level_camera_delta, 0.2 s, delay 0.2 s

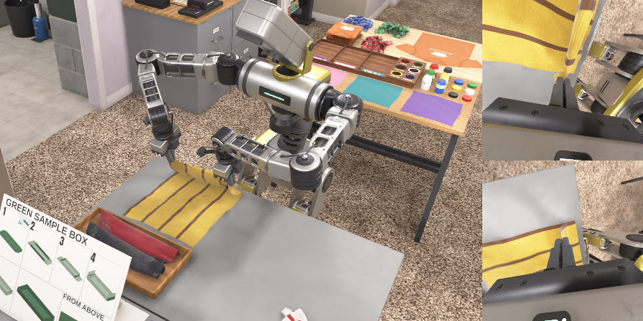R -195 1037 1403, 14 96 23, 48 -27 84, 2. L 17 1036 1283, 14 96 23, 47 -27 84, 2. Base. Camera 1952, 3 59 80, 100 -5 0

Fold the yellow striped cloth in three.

R485524478493500504501 L487524476493500505501 B500500500
